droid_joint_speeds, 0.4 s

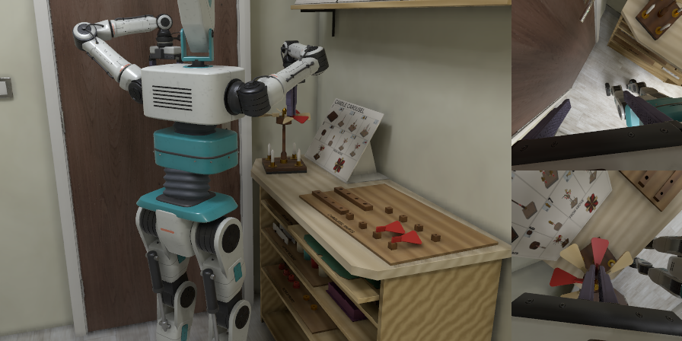R joints 109 14 -100 64 -71 94 145, 551 -85 1094, 0 -1 -100, -99 11 0, 9. L joints 17 124 17 124 137 -96 37, 262 326 1201, 0 0 -100, 0 -100 0, 128. Torso joints 409. Base. Camera -1308 -1155 1492, 79 53 -29, 56 -83 -1

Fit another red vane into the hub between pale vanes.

[0.16, 0.12, 0.07, 0.10, 0.08, 0.16, 0.02, 0.84, -0.01, 0.01, 0.01, 0.00, 0.01, 0.00, 0.00, 0.00, 0.000, 0.000, 0.000, 0.000]
